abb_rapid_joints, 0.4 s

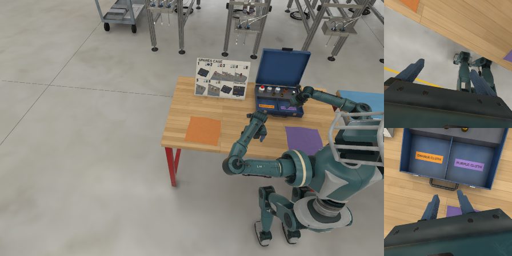R joints 97 14 -93 71 83 -77 47, 602 -29 149, 33 7 -94, 20 -98 0, 44. L joints 13 102 8 130 113 -99 41, 289 351 217, 0 0 -100, 0 -100 0, 110. Torso joints 327. Base. Camera -416 762 1272, 62 -5 -79, -8 -100 0
T_ROB_R: MoveAbsJ [97.1,13.8,-93.4,70.9,82.8,-77.0,47.2], vmax, fine, tool0;
T_ROB_R: g_MoveTo 43.7;
T_ROB_L: MoveAbsJ [13.2,101.9,8.3,129.8,113.0,-98.7,41.1], vmax, fine, tool0;
T_ROB_L: g_MoveTo 110.0;
Set_torso [327.0];
Set_base [0.0,0.0,0.0];

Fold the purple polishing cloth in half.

T_ROB_R: MoveAbsJ [96.7,6.9,-93.7,64.5,83.6,-75.8,44.1], vmax, fine, tool0;
T_ROB_L: MoveAbsJ [13.1,101.5,7.9,129.9,112.5,-98.5,41.1], vmax, fine, tool0;
Set_torso [329.5];
Set_base [-1.1,-2.6,-3.6];
